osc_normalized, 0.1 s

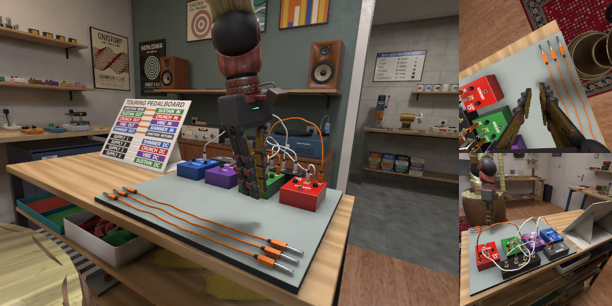R 514 -3 100, 13 -13 -98, -94 30 -17, 18. Camera 120 -207 253, 81 55 -20, 57 -82 4

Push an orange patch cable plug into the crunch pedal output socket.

[-0.049, -0.034, -0.043, 0.050, 0.053, 0.144, 0.73]
